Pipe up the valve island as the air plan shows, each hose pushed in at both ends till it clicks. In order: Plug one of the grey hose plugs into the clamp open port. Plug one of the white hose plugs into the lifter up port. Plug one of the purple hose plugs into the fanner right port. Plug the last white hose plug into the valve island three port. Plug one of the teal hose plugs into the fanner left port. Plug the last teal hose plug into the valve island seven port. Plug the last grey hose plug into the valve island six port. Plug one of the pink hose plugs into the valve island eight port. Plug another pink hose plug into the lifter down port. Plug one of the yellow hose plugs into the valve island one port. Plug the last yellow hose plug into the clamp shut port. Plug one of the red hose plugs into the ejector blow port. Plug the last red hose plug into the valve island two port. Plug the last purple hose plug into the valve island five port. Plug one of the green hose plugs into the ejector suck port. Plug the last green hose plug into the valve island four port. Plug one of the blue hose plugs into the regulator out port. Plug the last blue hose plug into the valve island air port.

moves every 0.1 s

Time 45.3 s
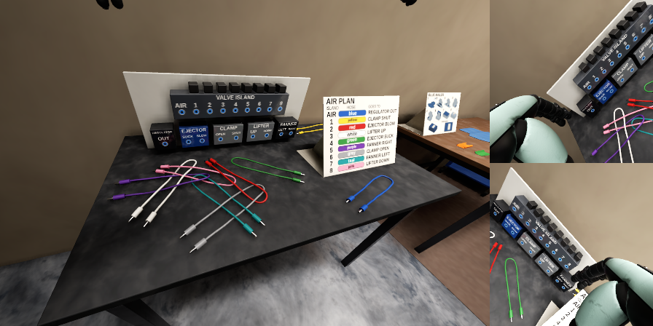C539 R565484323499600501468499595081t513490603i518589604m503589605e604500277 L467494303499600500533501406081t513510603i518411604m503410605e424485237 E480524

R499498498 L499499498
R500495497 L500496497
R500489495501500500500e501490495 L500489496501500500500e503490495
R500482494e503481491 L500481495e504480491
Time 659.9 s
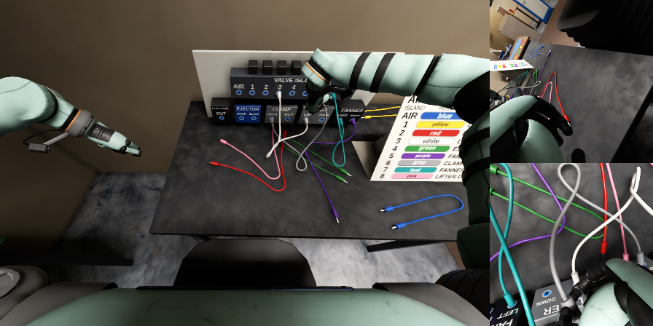C558 R573593373577543547451587501003t515528590i515549591m506538553e596535302 L418596319496598522402493517011t514477590i514444591m505464562e369539251 E500552

hold
hold
hold
hold
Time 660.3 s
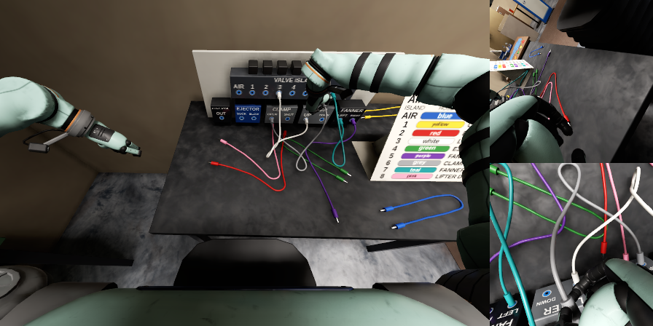C558 R573593373577543547451587501003t515528590i515549591m506538553e596535302 L418596319496598522402492517011t514477590i514444591m505464562e369539251 E500552

hold
hold
hold
hold
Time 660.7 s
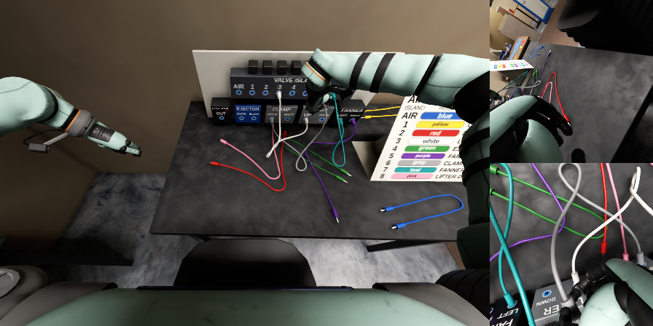C558 R573593373577543547451587501003t515528590i515549591m506538553e596535302 L418596319496598522402493517011t514477590i514444591m505464562e369539251 E500552

hold
hold
hold
hold
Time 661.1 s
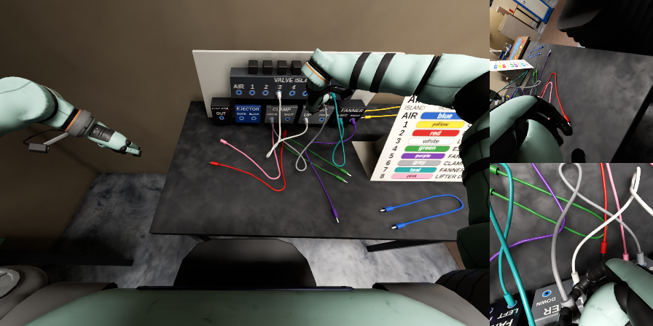C558 R573593373577543547451587501003t515528590i515549591m506538553e596535302 L418596319496598522402493517011t514477590i514444591m505464562e369539251 E500552

hold
hold
hold
hold
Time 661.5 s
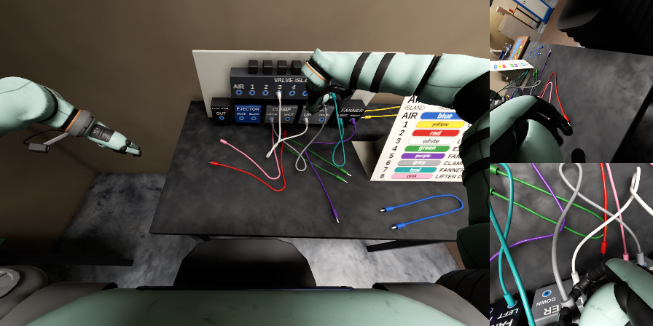C558 R573593373577543547451587501003t515528590i515549591m506538553e596535302 L418596319496598522402493517011t514477590i514444591m505464562e369539251 E500552

hold
hold
hold
hold
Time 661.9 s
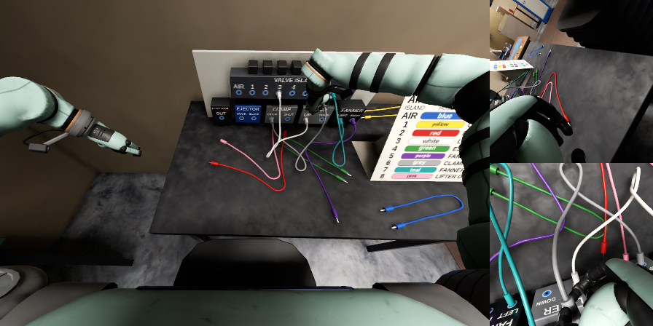C558 R573593373577543547451587501003t515528590i515549591m506538553e596535302 L418596319496598522402493517011t514477590i514444591m505464562e369539251 E500552

hold
hold
hold
hold
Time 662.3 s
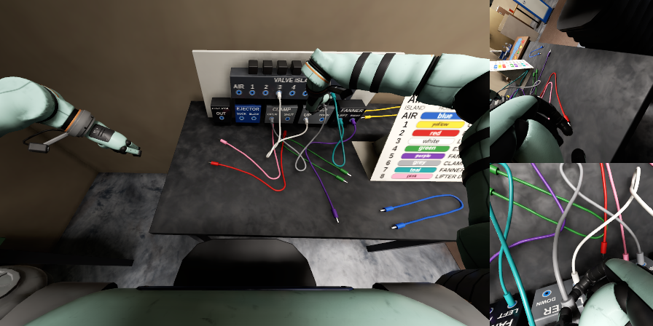C558 R573593373577543547451587501003t515528590i515549591m506538553e596535302 L418596319496598522402493517011t514477590i514444591m505464562e369539251 E500552

hold
hold
hold
hold
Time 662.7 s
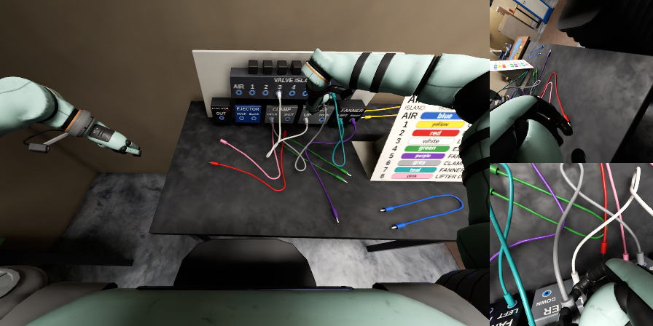C558 R573593373577543547451587501003t515528590i515549591m506538553e596535302 L418596319496598522402493517011t514477590i514444591m505464562e369539251 E500552

hold
hold
hold
hold
hold
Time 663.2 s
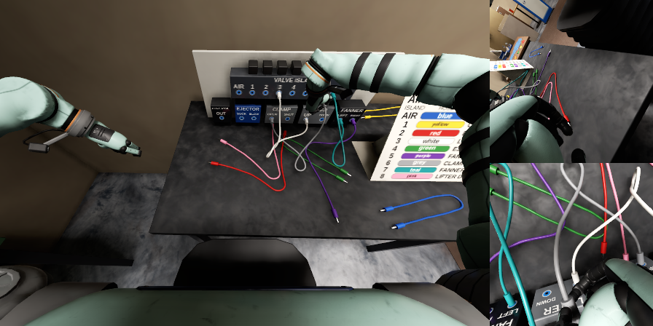C558 R573593373577543547451587501003t515528590i515549591m506538553e596535302 L418596319496598522402493517011t514477590i514444591m505464562e369539251 E500552

hold
hold
hold
hold
hold
